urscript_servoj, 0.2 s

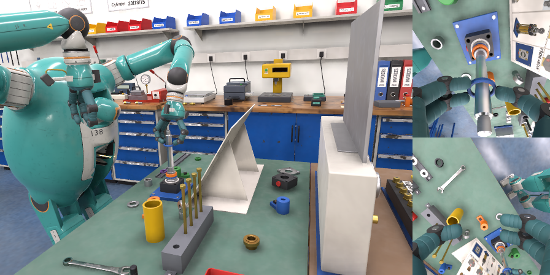R joints 90 90 -55 126 115 -99 -87, 322 -279 306, -1 0 -100, -84 54 1, 47, tips 0 -33 130, 12 31 131, -12 31 131. L joints 112 50 -101 108 -65 48 55, 400 6 175, -4 -34 -94, 96 -26 5, 30, tips 0 26 130, 12 -20 130, -12 -22 131. Torso joints 484. Base. Camera 843 -850 457, -33 91 -26, 94 33 -4
servoj([1.5636, 1.5775, -0.9553, 2.2073, 2.0035, -1.7252, -1.5175]) # right
rq_move(160) # right
set_thumb([0.000, -0.033, 0.130]) # right
set_index([0.012, 0.031, 0.131]) # right
set_middle([-0.012, 0.031, 0.131]) # right
servoj([1.9468, 0.8656, -1.7591, 1.8920, -1.1425, 0.8428, 0.9528]) # left
rq_move(194) # left
set_thumb([0.000, 0.026, 0.130]) # left
set_index([0.012, -0.020, 0.130]) # left
set_middle([-0.012, -0.022, 0.131]) # left
set_torso([0.484])
set_base([0.000, 0.000, 0.0000])

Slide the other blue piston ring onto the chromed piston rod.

servoj([1.5637, 1.5786, -0.9548, 2.2077, 2.0040, -1.7252, -1.5179]) # right
set_thumb([0.000, -0.032, 0.130]) # right
servoj([1.8759, 0.8559, -1.7800, 1.8902, -1.1947, 0.7678, 0.9409]) # left
rq_move(224) # left
set_thumb([0.000, 0.020, 0.127]) # left
set_index([0.012, -0.017, 0.129]) # left
set_middle([-0.012, -0.016, 0.129]) # left
set_base([0.000, 0.000, -0.0002])
